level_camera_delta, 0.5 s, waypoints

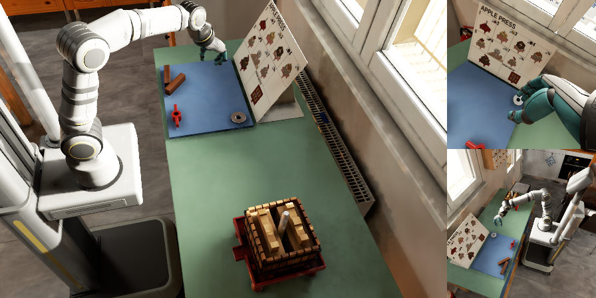R -38 706 943, -30 92 26, 95 27 14, 33, tips 12 16 105, 18 62 106, 3 62 106. Base. Camera 987, 1 78 63, 100 -1 0

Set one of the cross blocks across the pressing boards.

R392635631475510473499t500500500i500500500m500500500 B500500500
